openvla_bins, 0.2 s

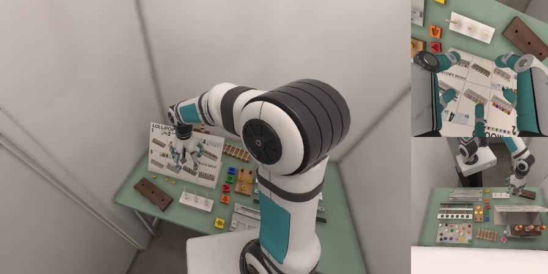R -81 96 750, 1 69 72, -62 -56 55, 95, tips 0 -61 147, 50 -16 147, 31 43 147, -31 43 147, -50 -16 147. Base. Camera 878, 0 -70 -72

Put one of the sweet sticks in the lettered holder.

124 162 127 129 129 131 123 128 132 128 123 130 128 125 123 128 131 123 128 133 130 128 128 128 128
